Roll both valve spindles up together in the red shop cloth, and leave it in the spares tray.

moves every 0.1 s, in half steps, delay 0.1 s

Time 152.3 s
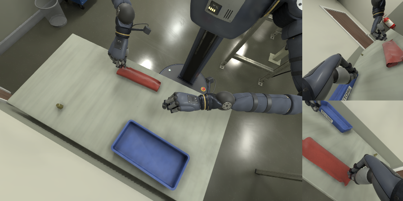C569 R472653353499600496465496407000t515543625i523549625m506549625r490541562l479540556e459604456 L521646297432573494574567488000t515457624i524451625m506452625r490459562l478460556e649611293

L496518474500524520500i499502499
L495520477502522518500
L493520479503520516500
L494522481503520516500t500493498
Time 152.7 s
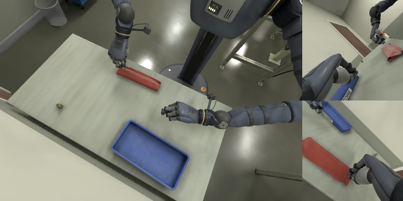C569 R472653353499600496465496407000t515543625i523549625m506549625r490541562l479540556e459604456 L520649292423563507560576477000t515457624i523451625m506452625r490459561l478460556e642608291

L496520480503518516500e456502495
L497514488502512510500t500494498e466496495
Li500501499
Lr500500501l500500501
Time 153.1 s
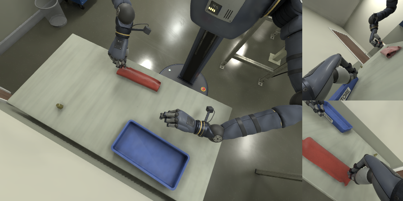C569 R472653353499600496465496407000t515543625i523549625m506549625r490541562l479540556e459604456 L519653289419556517550582473000t515457624i523451625m506452625r490459561l478460556e635609290

hold
Lt500495499
Lm500500499r500500501l501500501
Lt500496499i499500500
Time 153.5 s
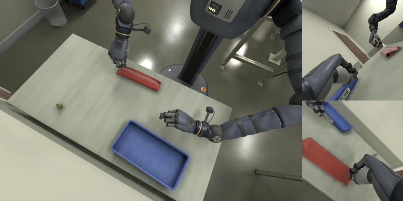C569 R472653353499600496465496407000t515543625i523549625m506549625r490541562l479540556e459604456 L519653289419556517551582473000t515457625i524451625m506451624r490459563l479460557e636609290

Lt500497499m500499500r500500501
Lt500495498i499501499m500501500
Lt500494498
Lr500500499
Li500502499l500500499
hold
Lt500495498
Li500501499
Lr500500501l500500501
hold
